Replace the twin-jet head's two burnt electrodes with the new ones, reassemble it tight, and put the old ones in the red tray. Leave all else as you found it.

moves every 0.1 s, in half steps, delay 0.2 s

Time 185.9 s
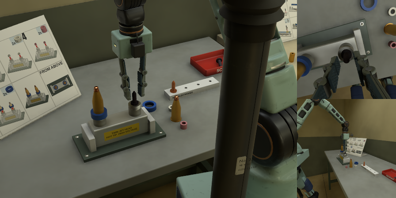C534 R487658493500600500591500542030e525539433

hold
hold
R500500500500500500470
hold
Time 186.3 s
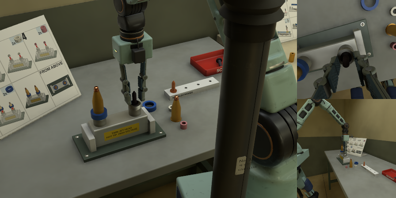C534 R487660493500600500591500542030e525540433

hold
hold
hold
hold
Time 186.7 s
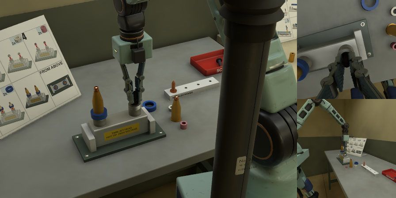C534 R487660493500600500591500542011e525540433

hold
hold
R500482500
R504468504
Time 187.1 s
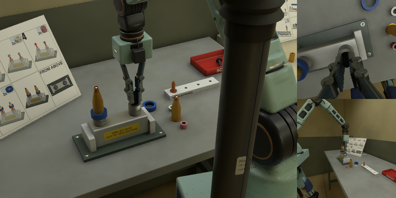C534 R487660493500600500591500542011e525540433

R517466525504504502500
R534474551508508502500
R551484574510510504500
R561494587512510504500
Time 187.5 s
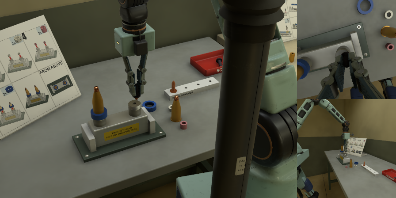C534 R490653498499600503592500539011e528538432

R566502593512510504500
R564504593514512505500
R562508591514512505500
R566510591514512503500
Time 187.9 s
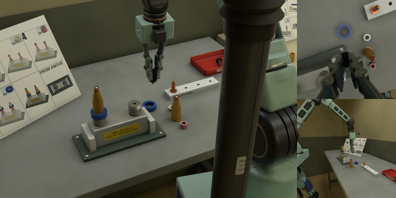C534 R504653518496599511595500532011e533541439

R566512591514512503500
R566514593514512505500
R564516591514510505500
R564518591516510503500
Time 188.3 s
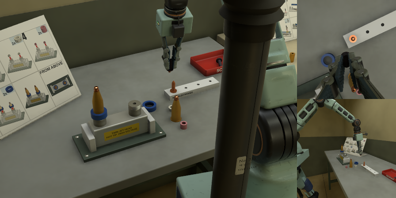C534 R518656538495598521597500523011e537546448

R564518591516512501500
R562518589514512503500
R562520589514512503500
R564524591516512501500
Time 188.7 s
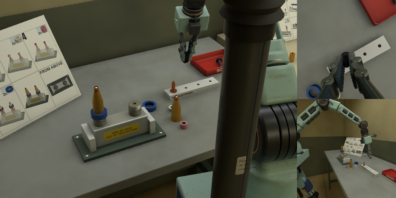C534 R532660557495595530599500515011e542555458

R560528589516512501500
R561530587514512501500
R561538585514512501500
R555544578516510501500
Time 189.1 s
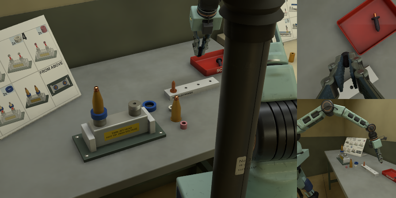C534 R546665577498592540600500506011e548569468

R540544558514508501500
R525538535510506500500
R509522516
hold
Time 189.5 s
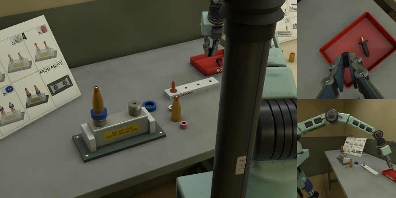C534 R556675590500588547600500500011e552583475

hold
hold
R498514500
R498528500
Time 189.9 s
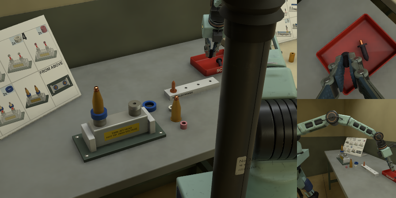C534 R556675590500588548600500500011e552583475

R500536500
R500532500
R500524498
R500516498500502500523
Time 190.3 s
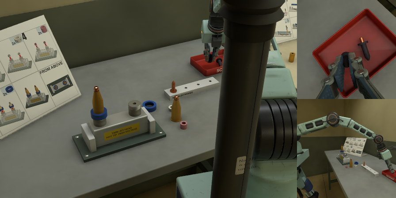C534 R556682590500588548600500500011e552587476

R500508500
R500502500500500500500
hold
hold
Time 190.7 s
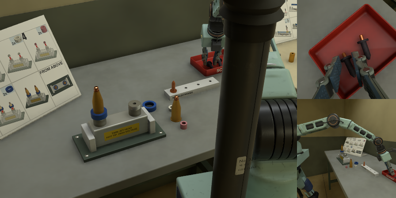C534 R556684590501588548600500499034e552588476

hold
hold
R500478500
R498458498500498500496
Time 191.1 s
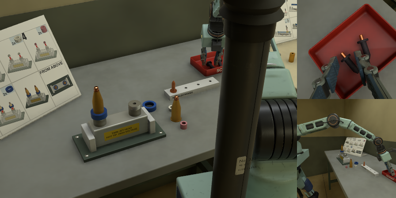C534 R556684590500588548600500499034e552588476

R485452483494494500500
R469462465486488499500
R450468442480482499500
R437472425476480499500
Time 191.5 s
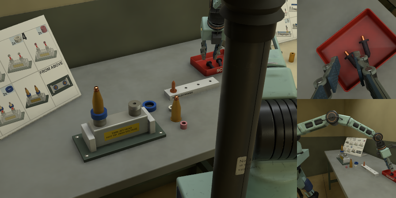C534 R553675586498590544600500504030e551581474

R427478415474478497500
R426484413472476495500
R427488415472476495500
R429492415472476493500
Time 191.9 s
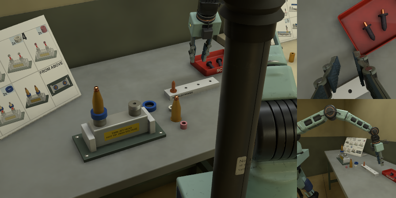C534 R538670569495596527598499520030e546571469

R428496413472476493500
R431500417474478491500
R445508432478482493500
R462512452484488495500e468506497
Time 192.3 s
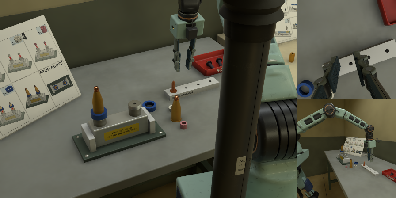C534 R523669551498600508593499536030e539567466

R481510475490494498500e480506499
hold
hold
R500502500500500500500
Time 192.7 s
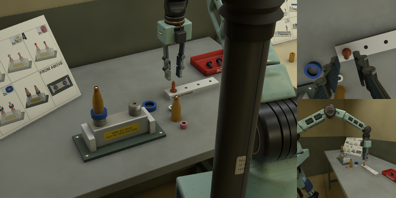C534 R518671545500600500591500542030e534568465

hold
R500502500
R502512498
R502528494
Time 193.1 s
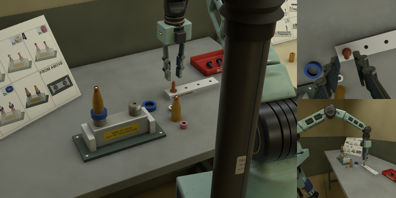C534 R518671545500600500591500542030e534568465

R502542494
R502548498
R500538500
R500524500
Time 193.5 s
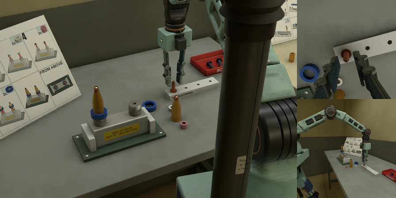C534 R518679544500600500591500542030e534571467

hold
R500502500
R500500500500500500470
hold
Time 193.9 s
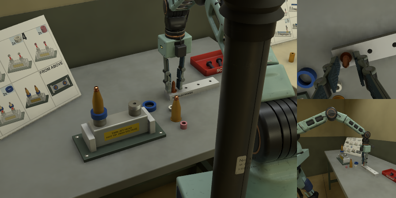C534 R518682544500600500591500542030e534572468

hold
hold
hold
hold
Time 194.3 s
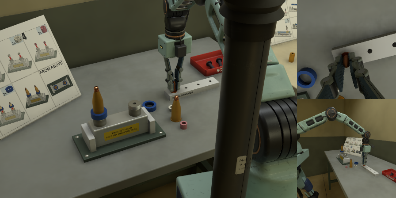C534 R518682544500600500591500542012e534572468

hold
hold
R500482500
R498464498
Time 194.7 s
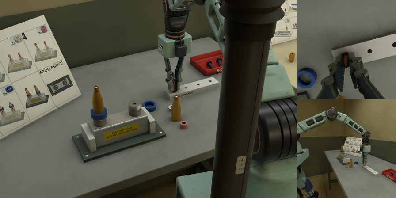C534 R518682544500600500591500542011e534572468

R491444486
R481436471
R468434453
R459442434
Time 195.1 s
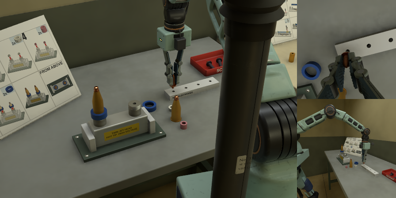C534 R516672541500600501591500542011e534565463

R455452426
R453458424
R451462422
R449466420
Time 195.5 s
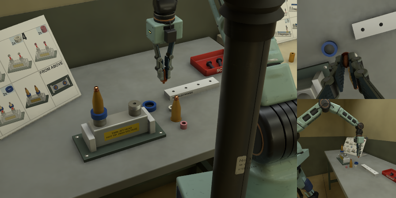C534 R507661525500600501591500542011e531551451

R447470418
R447474418
R449478418
R451484422
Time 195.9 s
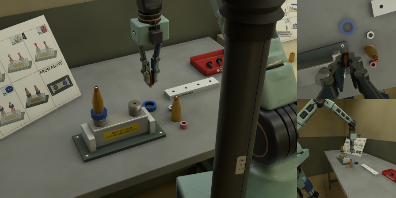C534 R496654508500600501591500542011e528541438

R460494438
R474504457
R487506479
R496502494
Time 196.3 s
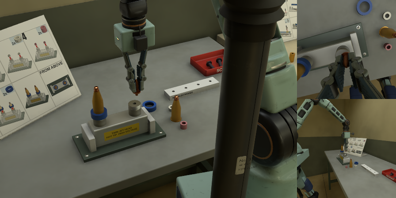C534 R487653494500600501591500542011e527537430

hold
hold
R500512500
R498526500
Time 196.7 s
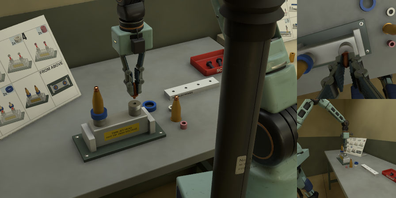C534 R487653493500600500591500542011e527537430

R500528500
R500520498
R500516498
R500516500
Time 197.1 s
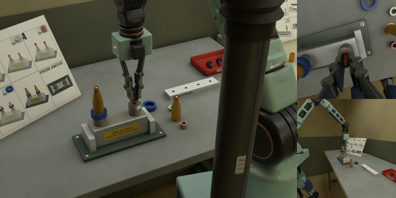C534 R486658493500600500591500542011e525539432

R500510500
hold
hold
R500502500
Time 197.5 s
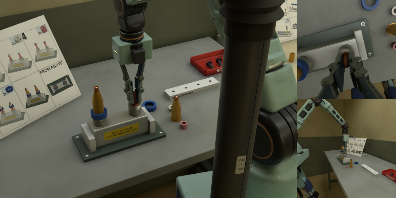C534 R486660493500600500591500542011e525539433

R500504500
hold
hold
R500504500500500498519
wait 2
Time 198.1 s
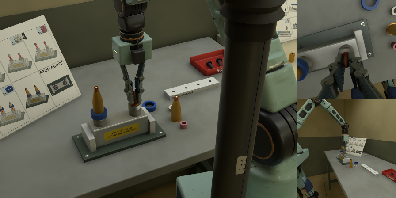C534 R486660493500600500591500542013e524540433

hold
hold
hold
R500488500
R500470500
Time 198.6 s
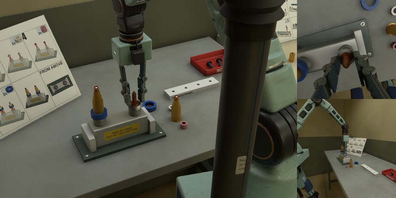C534 R486661493500600500591499542030e524540433

R502454502500500502510
R504448502
R515450517
R534462537
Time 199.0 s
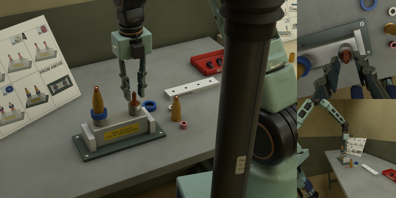C534 R487653493500600501591500542032e527537430

R554480556
R565496567
R567512569
R565530567
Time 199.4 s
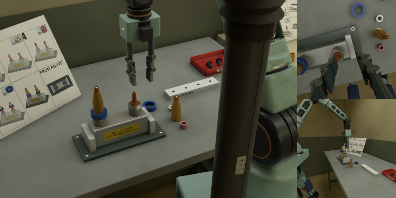C534 R495647502500600500591500542040e531538433

R560550560
R552566552
R540578540
R531588529
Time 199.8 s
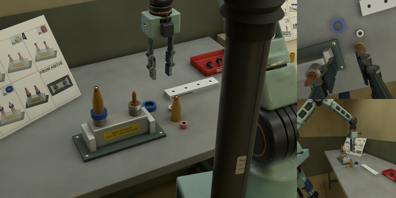C534 R509655516500600500591500542040e533545445

R521594521
R513592515
R506574506
R504550502
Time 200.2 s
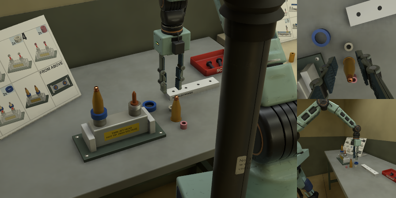C534 R515674522500600499591500542040e533554455

R502528500
hold
hold
hold
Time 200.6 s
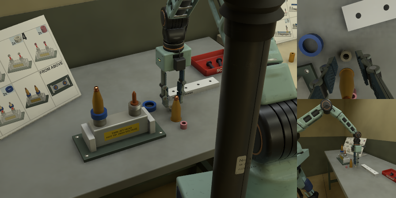C534 R516684523500600500591500542040e533558458

hold
R500514500
R500526500
R500526500
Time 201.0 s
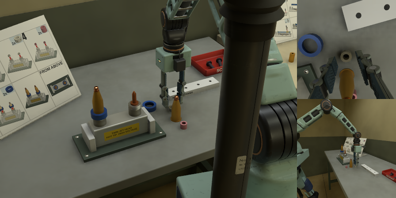C534 R516684523500600500591500542040e532558458

R500516500
R500508500
hold
hold
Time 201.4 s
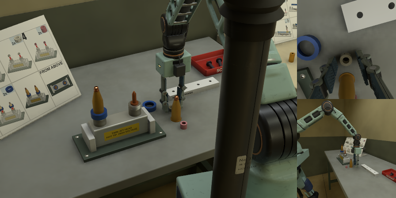C534 R516688523500600500591500542040e532560460

R500500500500500500474
hold
hold
hold
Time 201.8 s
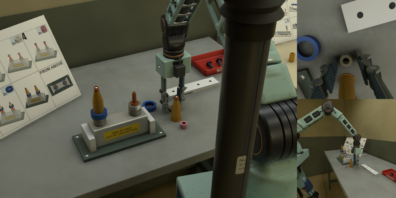C534 R516689523500600500591500542032e532561460

hold
hold
hold
hold
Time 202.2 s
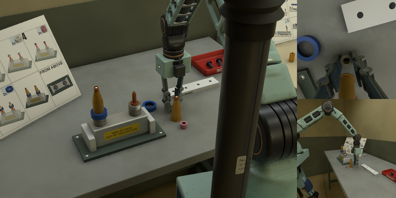C534 R516689523500600500591500542023e532561460

R500476498
R498448498
R492420492
R485404485
R475398477
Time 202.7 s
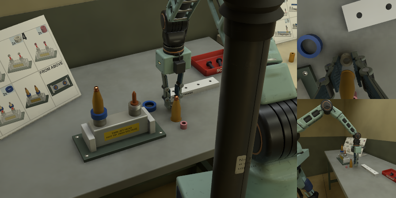C534 R516681522500600501591500542023e533555455

R467406467
R456412456
R448422450
R440436442
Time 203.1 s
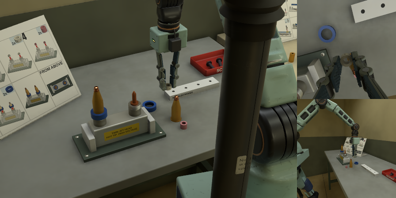C534 R510660516500600501591500542023e533543443

R435448435
R429464429
R433482433
R448506448
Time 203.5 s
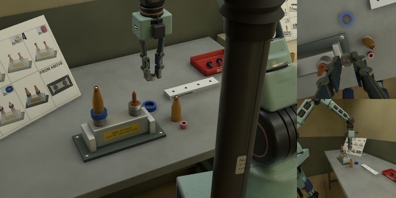C534 R496646503500600501591500542023e530537431

R469522469
R487520487
hold
hold
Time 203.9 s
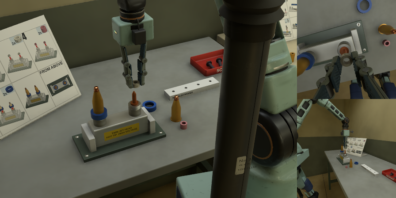C534 R487648493500600500591500542023e528536429

hold
R500516500
R500534500
R500544500
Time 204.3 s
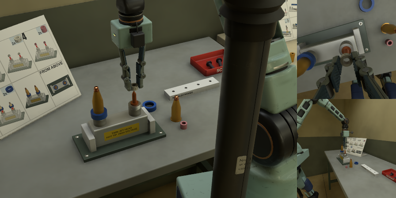C534 R486649493500600500591500542023e528536429

R500544500
R500536500
R500526502
R500514500
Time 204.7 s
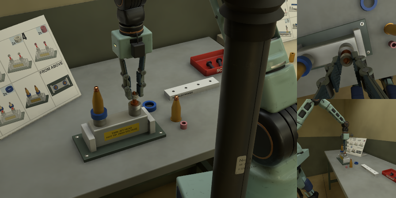C534 R486658493500600500591500542023e525539433

hold
hold
R500502500500500500517
hold
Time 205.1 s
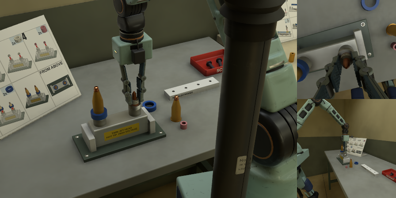C534 R486660493500600500591500542023e525540433

hold
hold
hold
hold
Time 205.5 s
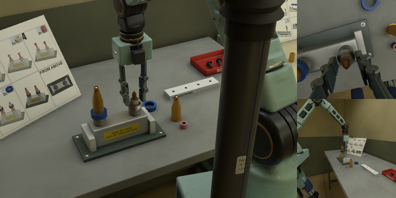C534 R486661493500600500591500542040e525540433

R500486500
R500466500
R502450500500500500503
R508446500500500500503
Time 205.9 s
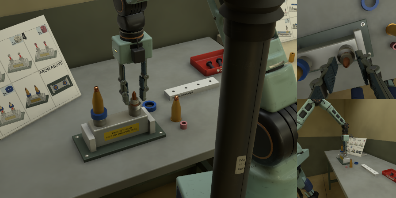C534 R486657493500600500591500542040e526539432

R530450505500500500495
R564462511
R591484516
R603506516
